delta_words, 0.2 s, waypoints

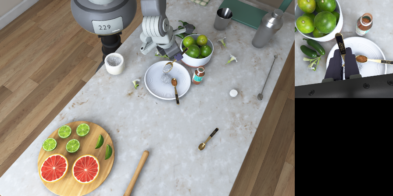R 131 701 572, 45 88 17, 35 1 -94, 11. Camera 839, 1 88 47, 100 -1 0

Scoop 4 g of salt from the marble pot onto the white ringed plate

R left 22 up 6 near 10 tipaway 6 tipright 15 close 11
